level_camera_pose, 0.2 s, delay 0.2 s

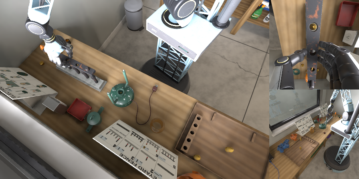R -465 753 496, -3 100 -5, -50 -6 -87, 32, tips 0 -34 175, 30 21 178, 0 21 178, -30 22 178. Base. Camera 974, -6 93 36, 100 6 0
R384688374497600495450494413032t500500500i500500500m500500500r500500500 B500500500

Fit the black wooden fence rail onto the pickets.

R384691374497600495450494413017t500523493i500488496m500486495r500490497
